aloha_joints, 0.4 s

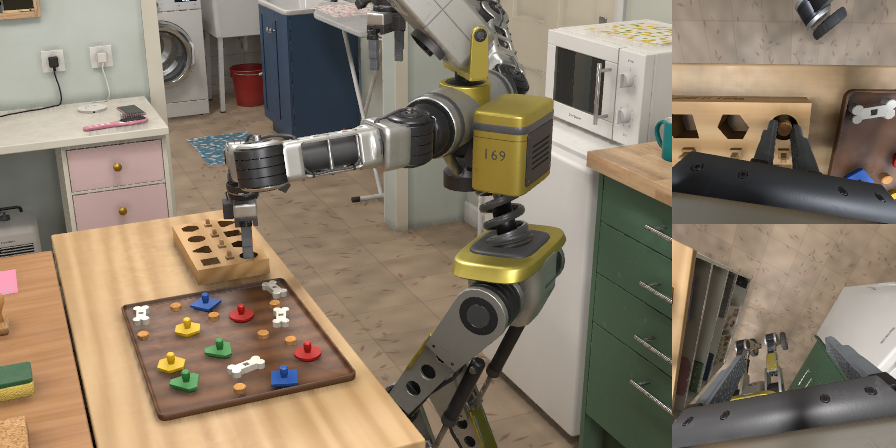R joints 126 57 -90 100 116 -115 49, 378 -278 346, 0 0 -100, 0 -100 0, 110. L joints 92 64 -105 112 -94 78 -92, 398 284 48, 0 0 -100, -64 77 0, 20. Torso joints 366. Base. Camera -745 1698 800, 51 -78 -36, -84 -54 -3
[1.604, 1.119, -1.826, 1.959, -1.642, 1.357, -1.598, 0.18, 2.195, 0.990, -1.572, 1.742, 2.028, -2.011, 0.856, 1.00, 0.366, 0.000, 0.000, 0.000]

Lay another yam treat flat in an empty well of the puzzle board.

[1.604, 1.120, -1.826, 1.960, -1.642, 1.357, -1.597, 0.30, 2.195, 0.989, -1.572, 1.742, 2.028, -2.011, 0.856, 1.00, 0.365, 0.000, 0.000, 0.000]
